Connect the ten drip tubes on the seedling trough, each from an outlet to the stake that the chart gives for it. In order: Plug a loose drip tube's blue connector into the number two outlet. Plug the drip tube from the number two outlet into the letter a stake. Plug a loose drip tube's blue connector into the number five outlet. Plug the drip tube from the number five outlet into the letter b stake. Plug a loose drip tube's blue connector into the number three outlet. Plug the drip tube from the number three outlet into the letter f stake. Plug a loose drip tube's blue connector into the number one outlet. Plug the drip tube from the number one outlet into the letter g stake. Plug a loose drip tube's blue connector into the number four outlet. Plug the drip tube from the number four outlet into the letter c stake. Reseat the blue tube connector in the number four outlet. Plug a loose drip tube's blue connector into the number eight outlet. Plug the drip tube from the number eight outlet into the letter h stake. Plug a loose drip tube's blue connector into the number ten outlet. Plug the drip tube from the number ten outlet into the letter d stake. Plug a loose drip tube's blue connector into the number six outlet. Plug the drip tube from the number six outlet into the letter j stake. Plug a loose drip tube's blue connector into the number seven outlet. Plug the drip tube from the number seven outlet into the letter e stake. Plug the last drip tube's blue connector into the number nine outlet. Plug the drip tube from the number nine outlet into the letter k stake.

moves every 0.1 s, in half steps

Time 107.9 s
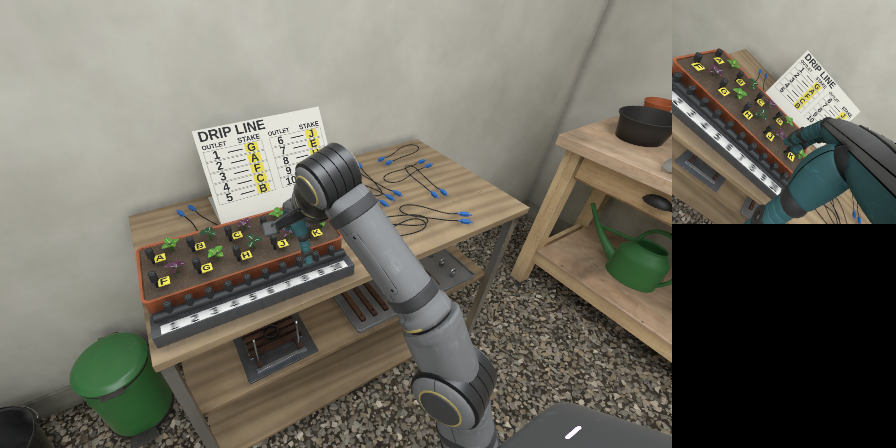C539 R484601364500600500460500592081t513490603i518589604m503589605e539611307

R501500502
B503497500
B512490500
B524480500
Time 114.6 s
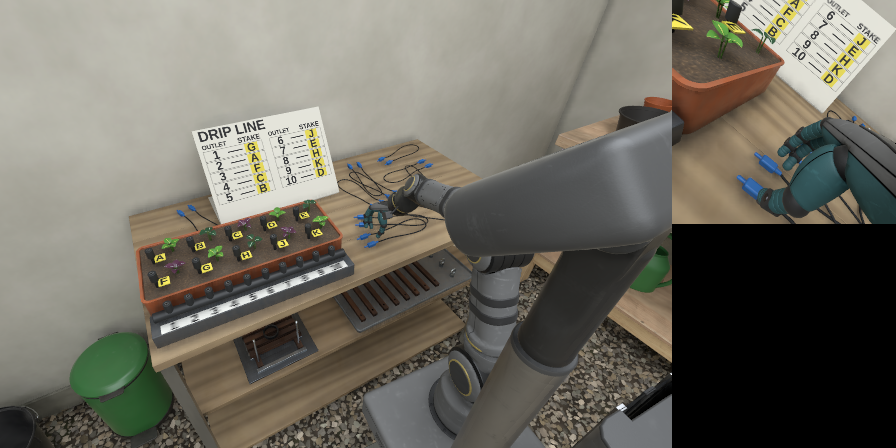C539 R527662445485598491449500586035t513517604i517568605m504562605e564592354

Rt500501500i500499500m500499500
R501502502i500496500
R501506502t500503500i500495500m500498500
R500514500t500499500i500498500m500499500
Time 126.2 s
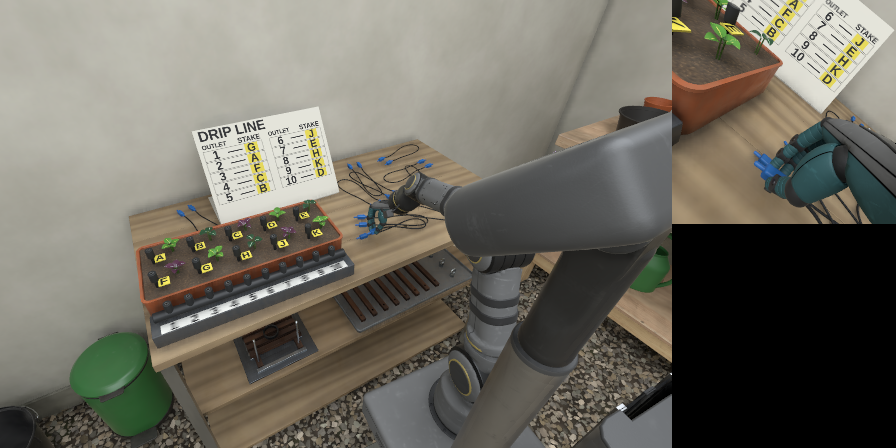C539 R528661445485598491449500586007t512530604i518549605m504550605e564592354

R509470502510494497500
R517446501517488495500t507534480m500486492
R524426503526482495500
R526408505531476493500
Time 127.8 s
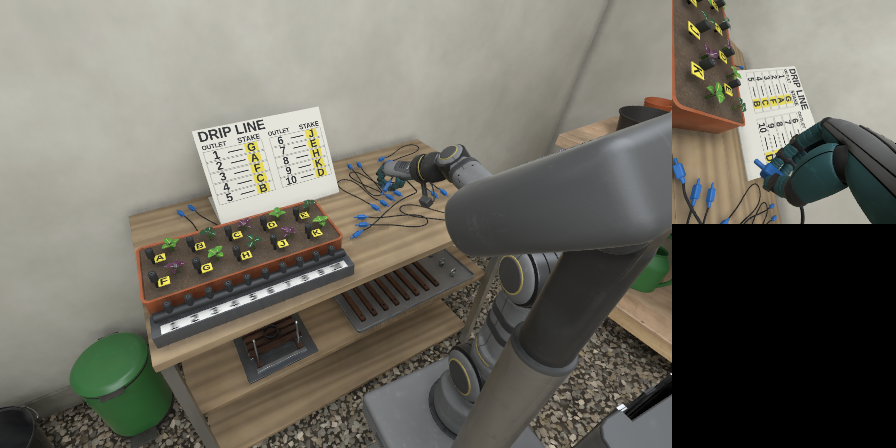C539 R533623443489586550414466538006t514530604i518549605m505549605e571590335

R499448488539472491500
R499450488539470491500
R499452490537470491500
R501452489540470493500
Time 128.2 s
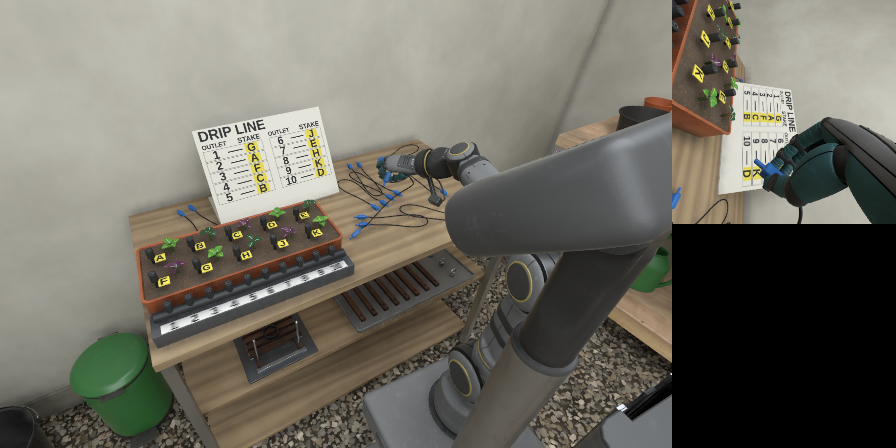C539 R533615442484575564408465518006t514530604i518549605m505549605e573590332

R500452487540472493500
R500450487540472493500
R499450488539472491500
R499452490539470491500t504534480m499487493
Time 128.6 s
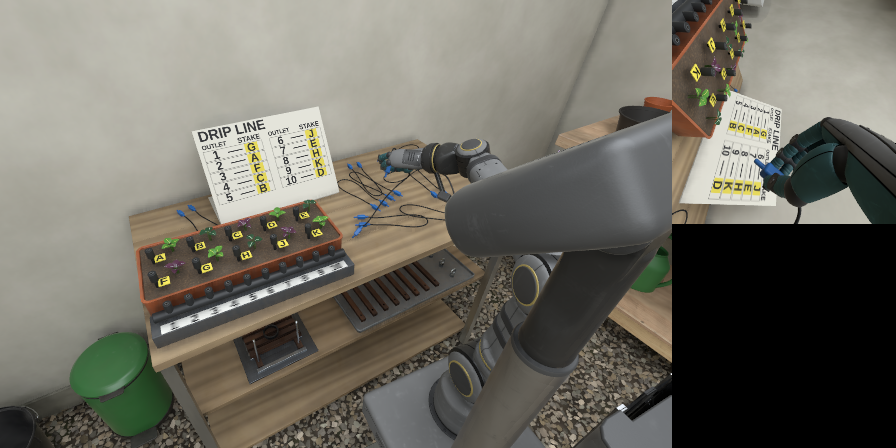C539 R533607440477561575405468497006t514530604i518549605m505549605e574590330

R499454490539470491500
R501454489540470493500
R499452488540470493500
R499452490540472493500
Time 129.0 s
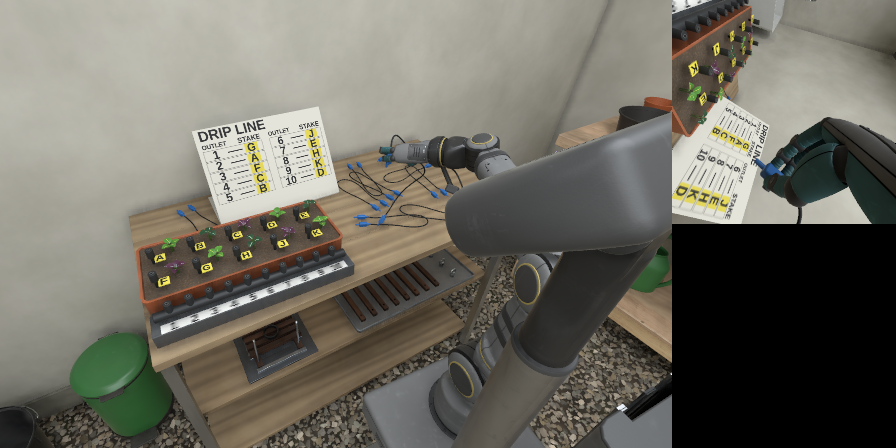C539 R532599439467546582406475476006t514530604i518549605m503548605e575590330

R498452492539472491500
R500450492539472491500
R500450492537470491500
R500452492537472491500t503534480
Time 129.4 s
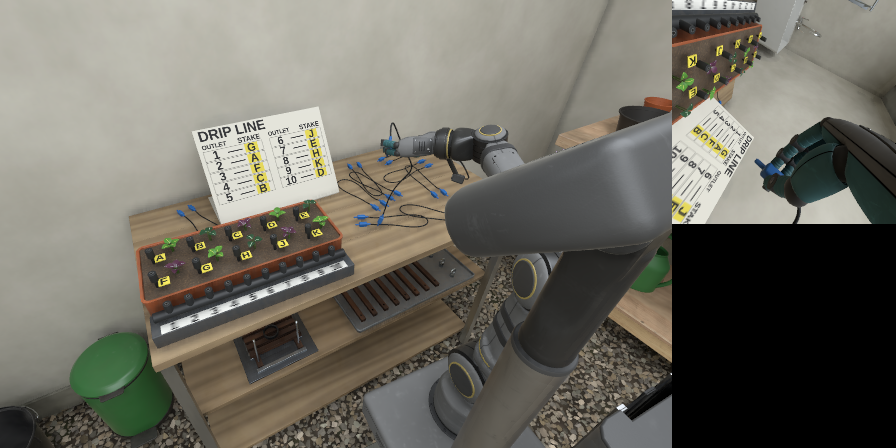C539 R532591437456531584410486459006t514530604i518549605m503548605e575590332

R500456492533474492500
R500464494527478494500
R499474496522484496500
R499484498514490498500
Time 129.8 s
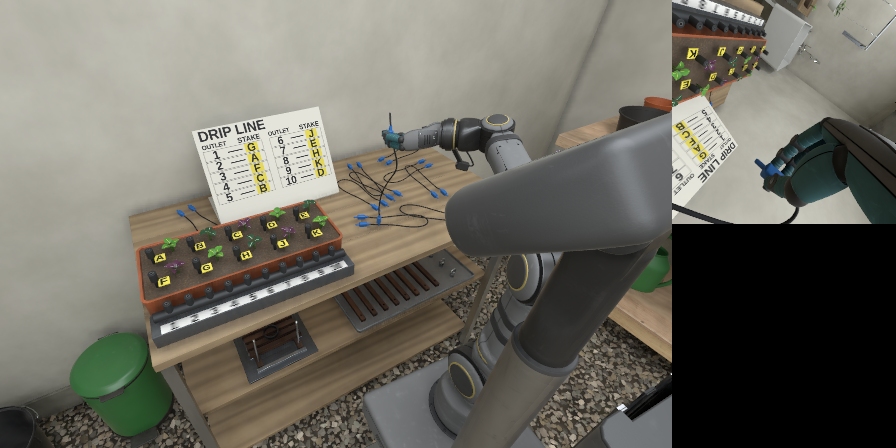C539 R531585436447520582416497446006t514530604i518549605m503548605e574590336

hold
hold
hold
hold
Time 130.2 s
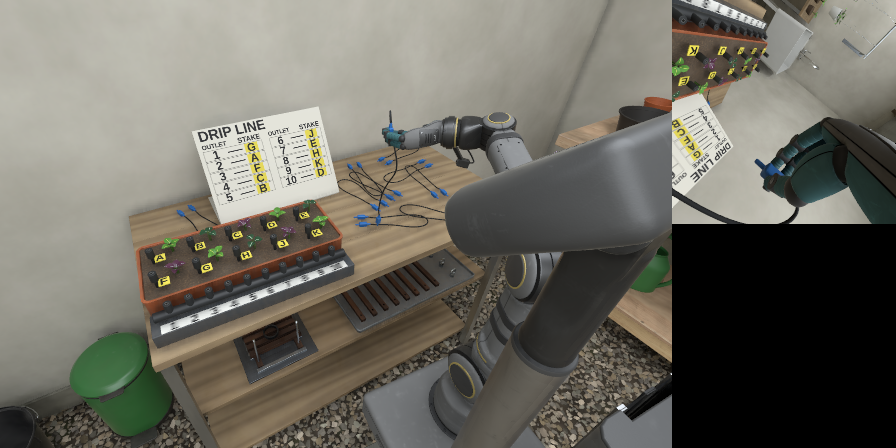C539 R531584435445517582417499445006t514530604i518549605m503548605e574590336

hold
Rt502534481
R501500504
hold
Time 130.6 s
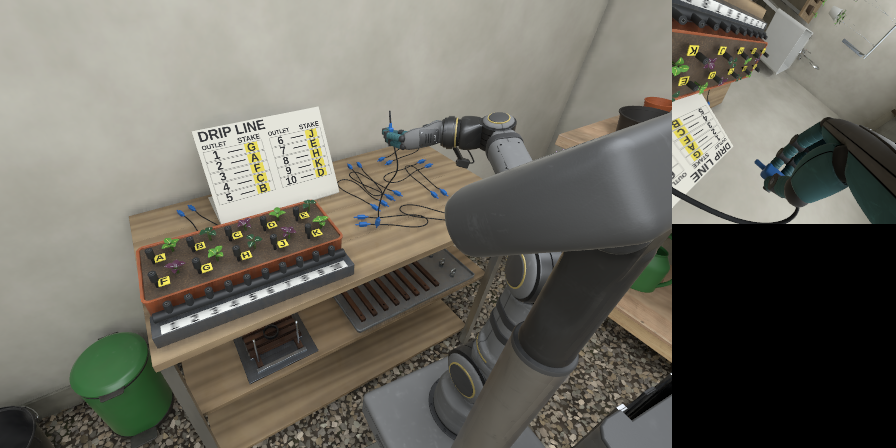C539 R531584435445517582417499445006t513530604i518549605m503549605e574590336

hold
hold
hold
hold
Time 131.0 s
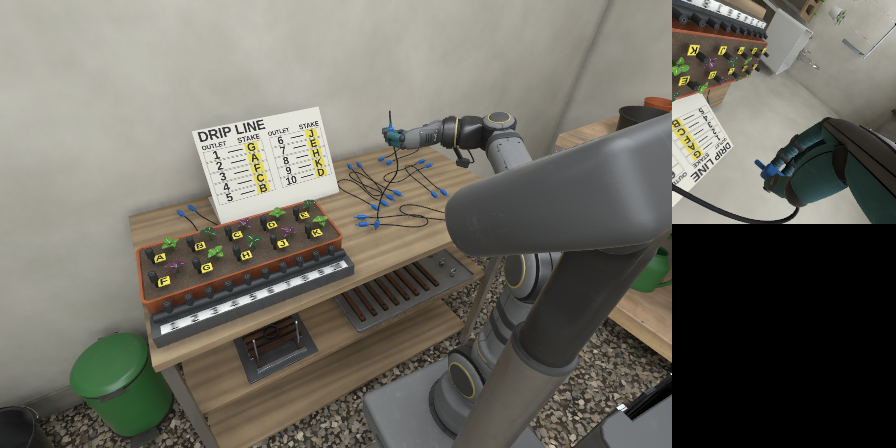C539 R531584436445517582417499445006t513530604i518549605m503549605e574590336

hold
hold
hold
hold
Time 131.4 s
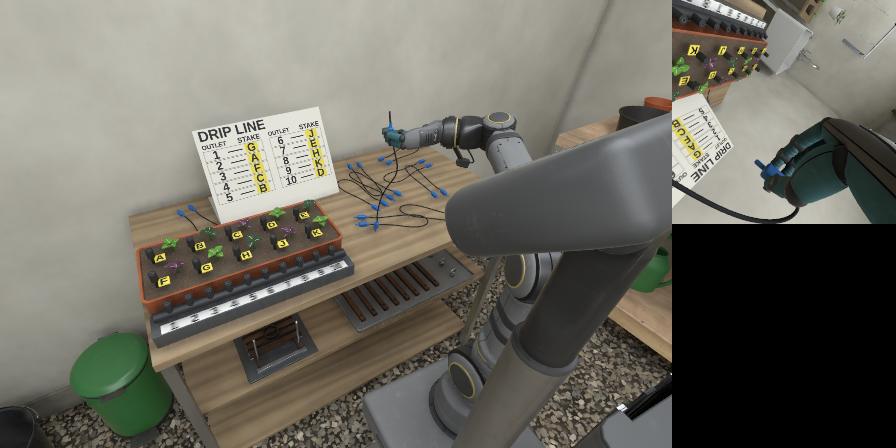C539 R531584436445517582417499445006t513530604i518549605m503549605e574590336

hold
hold
hold
hold
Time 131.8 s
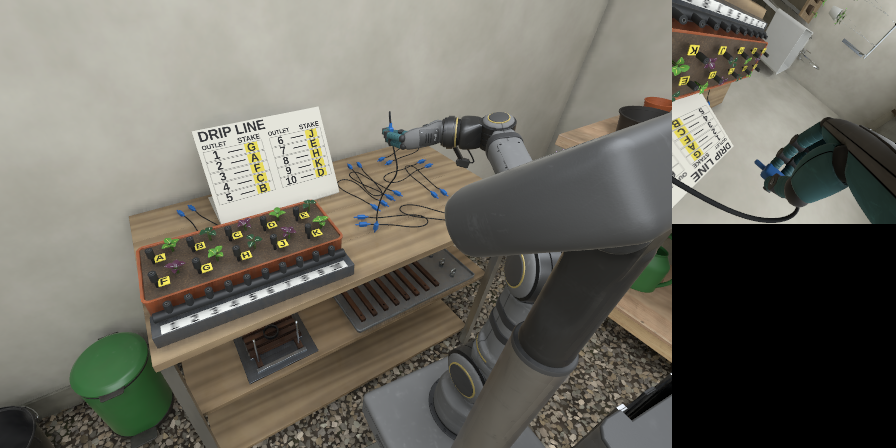C539 R531584436445517582417499445006t513530604i518549605m503549605e574590336

hold
hold
hold
hold
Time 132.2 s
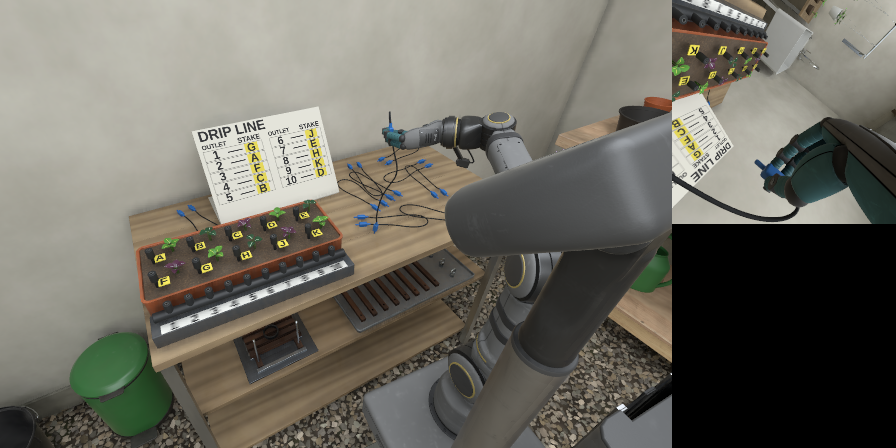C539 R531584436445517582417499445006t513530604i518549605m503549605e574590336

hold
hold
hold
hold
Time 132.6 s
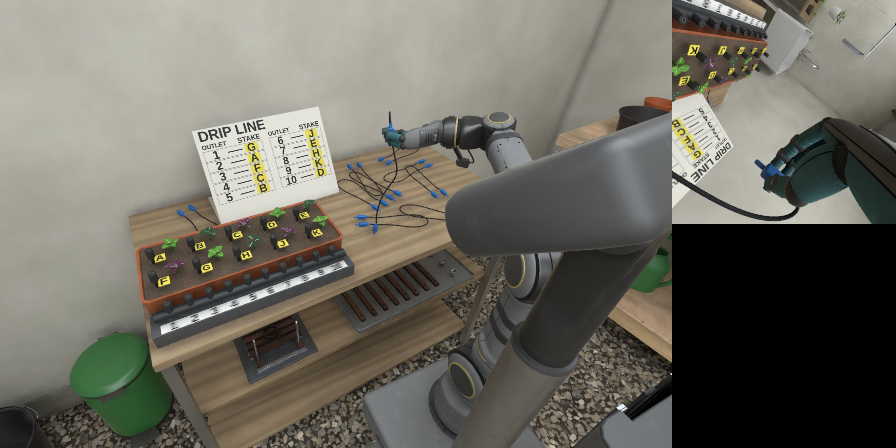C539 R531584436445517582417499445006t513530604i518549605m503549605e574590336

hold
Rt501534481
hold
hold
